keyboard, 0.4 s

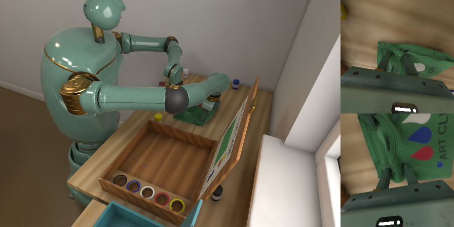R 171 650 791, -17 98 12, 42 -4 91, 38. L 65 650 838, 22 97 -11, 42 1 91, 37. Base. Camera 672, 1 63 78, 100 -1 0

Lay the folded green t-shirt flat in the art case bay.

R> a1 s2 x13 L> a1 s2 x11
